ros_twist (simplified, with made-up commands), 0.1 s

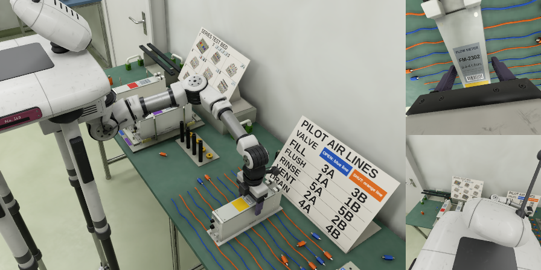R 576 -450 91, 1 0 -100, 0 -100 0, 80. Base. Camera -15 -1045 1082, 42 64 -64, 84 -55 1

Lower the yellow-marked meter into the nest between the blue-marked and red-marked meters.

twist: {linear: {x: 0.000, y: 0.000, z: 0.000}, angular: {x: 0.00, y: 0.00, z: 0.00}}
gripper: {position: 0.040}
cmd_vel: {linear: {x: 0.000, y: 0.000}, angular: {z: 0.00}}
